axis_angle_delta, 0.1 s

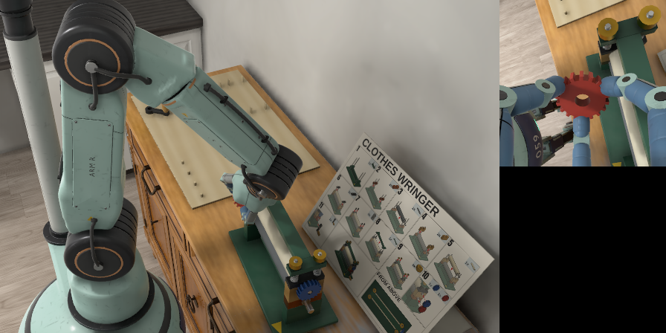R 297 50 253, 7 60 -80, 64 -64 -42, 38, tips 0 -27 145, 22 14 145, -25 13 145. Base. Camera -47 -679 1061, 32 67 -67, 90 -43 1

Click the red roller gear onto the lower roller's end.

position: 1.2 -6.1 0.9; rotation: 0.68 -0.42 0.60 4.9; gripper: 2.3; thumb: 0.0 2.7 -1.4; index: -3.1 -1.9 -2.1; middle: 3.4 -2.1 -2.3
